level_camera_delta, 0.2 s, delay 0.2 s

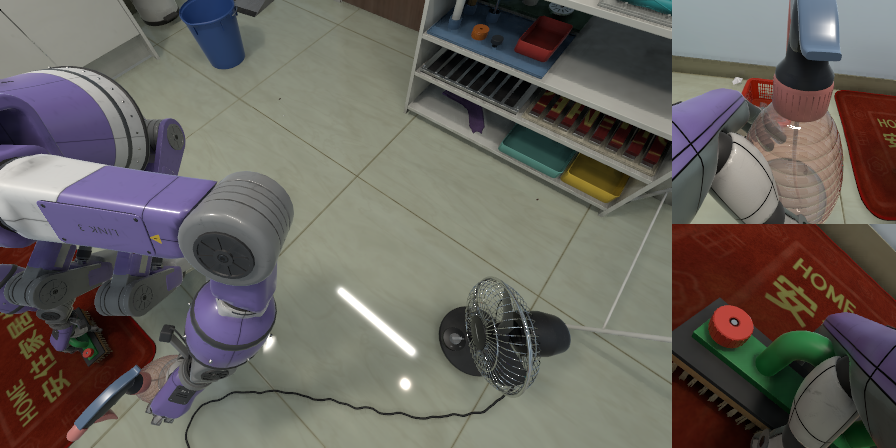R -920 992 65, 1 100 7, -61 6 -79, 46, tips 19 10 124, 21 71 125, 5 71 124, -13 69 121. L -389 647 -36, -56 79 24, 37 -2 93, 81, tips 15 -1 124, 21 -96 125, 4 -97 125, -12 -91 121. Base. Camera 1013, -6 90 44, 100 6 0

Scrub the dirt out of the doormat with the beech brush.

R418504424500500501485t500545488i499476493m500491497r501495499 L500500500500500500485t501456493i499531500m500515499r500503500 B500500500
